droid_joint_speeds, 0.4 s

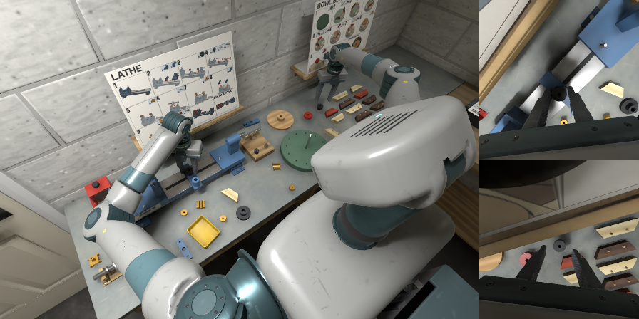R joints 75 61 -90 49 -87 76 -168, 616 -701 70, 0 1 -100, -42 -91 -1, 59. L joints 60 21 -64 99 64 -107 28, 591 78 100, -1 1 -100, -63 -78 0, 41. Torso joints 806. Base. Camera 48 221 926, 47 -34 -82, -56 -83 1

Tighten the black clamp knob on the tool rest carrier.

[0.00, 0.00, 0.00, 0.00, 0.00, 0.00, 0.00, 0.54, 0.00, 0.00, -0.01, 0.01, -0.02, 0.00, 0.01, 0.76, 0.000, 0.000, 0.000, 0.000]
